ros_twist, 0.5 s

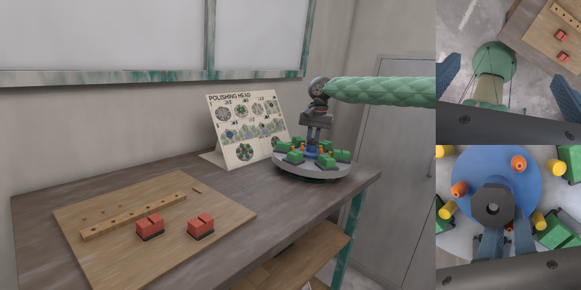R 350 -895 100, 0 0 -100, 100 -5 0, 13. L 637 -23 532, 0 0 -100, 0 -100 0, 110. Camera 272 71 401, 42 -84 -33, -89 -46 4

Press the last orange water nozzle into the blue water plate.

right_twist: {linear: {x: 0.001, y: -0.001, z: -0.003}, angular: {x: -0.01, y: 0.01, z: 0.00}}
right_gripper: {position: 0.028}
left_twist: {linear: {x: 0.001, y: -0.001, z: 0.000}, angular: {x: 0.00, y: 0.00, z: 0.00}}
left_gripper: {position: 0.110}
